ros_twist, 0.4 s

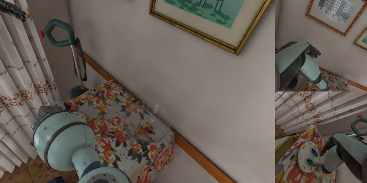R 481 64 941, 53 -5 -85, 5 100 -3, 14, tips 15 26 124, 15 67 125, 6 43 74, -10 40 66. L 436 286 1282, 35 -79 -50, -92 -40 -1, 96, tips 15 12 123, 21 -106 124, 4 -106 125, -13 -107 122. Camera 363 -388 1527, 54 47 -70, 73 -68 10

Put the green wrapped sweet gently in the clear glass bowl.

right_twist: {linear: {x: 0.031, y: -0.003, z: -0.069}, angular: {x: 0.00, y: 0.02, z: 0.13}}
right_gripper: {position: 0.014}
right_thumb: {thumb_x: 0.000, thumb_y: 0.000, thumb_z: 0.000}
right_index: {index_x: 0.000, index_y: 0.000, index_z: 0.000}
right_middle: {middle_x: 0.000, middle_y: 0.000, middle_z: 0.000}
right_ring: {ring_x: 0.000, ring_y: 0.000, ring_z: 0.000}
left_twist: {linear: {x: 0.000, y: 0.000, z: 0.000}, angular: {x: 0.00, y: 0.00, z: 0.00}}
left_gripper: {position: 0.096}
left_thumb: {thumb_x: 0.000, thumb_y: 0.000, thumb_z: 0.000}
left_index: {index_x: 0.000, index_y: 0.000, index_z: 0.000}
left_middle: {middle_x: 0.000, middle_y: 0.000, middle_z: 0.000}
left_ring: {ring_x: 0.000, ring_y: 0.000, ring_z: 0.000}
